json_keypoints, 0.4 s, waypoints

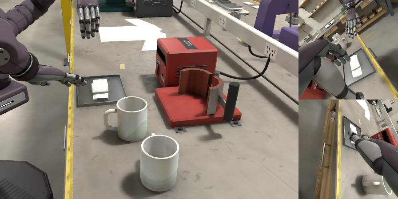R 582 22 954, 18 7 -98, -31 95 1, 32, tips 61 118 83, 27 159 110, 4 170 116, -18 162 111, -41 136 96. L 359 381 1030, 17 -21 -96, -70 66 -27, 84, tips 15 8 139, 21 -91 140, 4 -91 140, -12 -92 136, -28 -94 121. Camera 1119 -381 1366, -45 74 -50, 84 54 3
{"right": {"points": [561.1, 14.0, 1071.4, 590.5, -2.0, 953.3, 574.4, 47.0, 953.9], "thumb": [61.2, 118.1, 82.9], "index": [26.8, 159.1, 109.5], "middle": [3.9, 170.3, 116.5], "ring": [-18.2, 161.6, 110.7], "little": [-41.2, 135.8, 95.8]}, "left": {"points": [338.7, 405.5, 1145.2, 322.5, 414.9, 1015.8, 395.5, 346.5, 1043.3], "thumb": [15.4, 7.6, 139.5], "index": [21.1, -91.2, 140.3], "middle": [4.0, -91.2, 140.2], "ring": [-12.4, -92.5, 136.2], "little": [-27.6, -94.4, 120.9]}}

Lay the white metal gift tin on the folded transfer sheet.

{"right": {"points": [561.2, 13.9, 1071.5, 590.7, -2.2, 953.4, 574.5, 46.8, 954.0], "index": [26.9, 159.4, 110.3], "middle": [3.9, 170.0, 117.2], "ring": [-18.1, 161.4, 110.9], "little": [-41.2, 135.7, 95.9]}, "left": {"points": [297.0, 426.9, 1147.0, 286.4, 435.5, 1017.0, 359.0, 368.4, 1048.0], "thumb": [15.3, 7.4, 139.5], "index": [21.1, -91.0, 140.3], "middle": [4.0, -91.0, 140.2], "ring": [-12.4, -92.7, 136.2], "little": [-27.5, -94.5, 120.8]}}
